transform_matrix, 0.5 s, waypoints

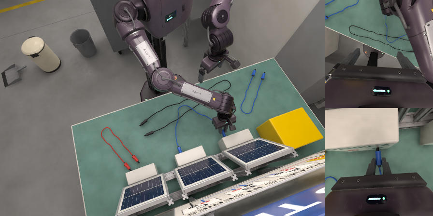R 651 -108 58, 32 -13 -94, -36 -93 0, 18. L 439 -60 350, 0 0 -100, 0 -100 0, 110. Base. Camera 689 -499 1092, -32 20 -92, 64 76 -6
right matrix: 0.875 -0.359 0.324 0.651 -0.337 -0.933 -0.125 -0.108 0.348 0.001 -0.938 0.058; gripper: 0.018
left matrix: 1.000 0.000 -0.002 0.439 0.000 -1.000 0.002 -0.060 -0.002 -0.002 -1.000 0.350; gripper: 0.110
base: 0.000 0.000 0.000

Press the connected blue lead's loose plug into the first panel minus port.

right matrix: 0.872 -0.355 0.337 0.665 -0.331 -0.935 -0.128 -0.113 0.361 0.000 -0.933 0.058; gripper: 0.000
left matrix: 1.000 0.000 -0.002 0.440 0.000 -1.000 0.002 -0.061 -0.002 -0.002 -1.000 0.350
